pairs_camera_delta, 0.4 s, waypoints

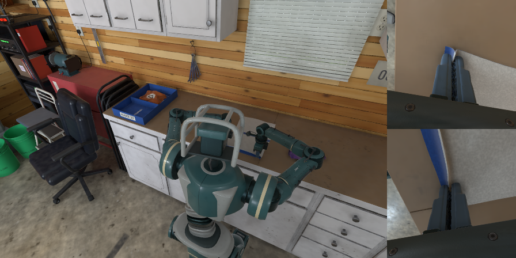R 403 164 1312, 4 77 63, 48 -57 67, 3. L 213 104 1401, 8 78 62, 46 -58 67, 3. Base. Camera 984, -5 -78 -63

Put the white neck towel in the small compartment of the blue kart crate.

R: position x=+1 y=-4 z=-2 rotation rx=+0.5 ry=+0.0 rz=-0.1 grip=+2 | L: position x=+0 y=-4 z=+0 rotation rx=+0.1 ry=+0.1 rz=-0.1 grip=+3 | base forward=+0 left=+0 turn_left=+0.0
